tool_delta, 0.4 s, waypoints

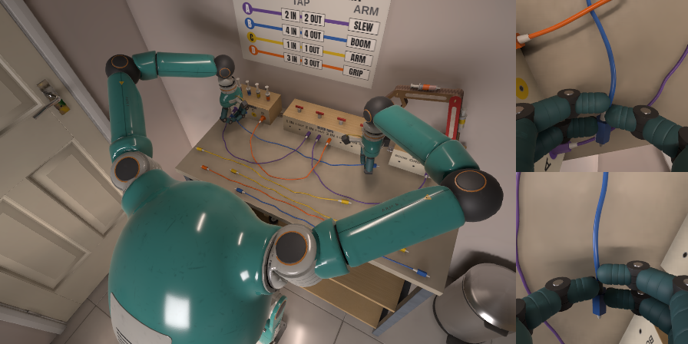R 251 761 576, 5 100 5, 18 -5 98, 0, tips 0 -11 129, 12 5 130, -12 8 131. L -178 762 840, -1 100 2, -75 1 -66, 0, tips 0 11 129, 12 -2 129, -12 -10 130. Base. Camera 826, -10 79 60, 99 12 0

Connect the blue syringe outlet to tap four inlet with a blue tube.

R527511500501502436499t500509495i500495497m500491496 L496501500499498568500t500482487i500510493m500517491
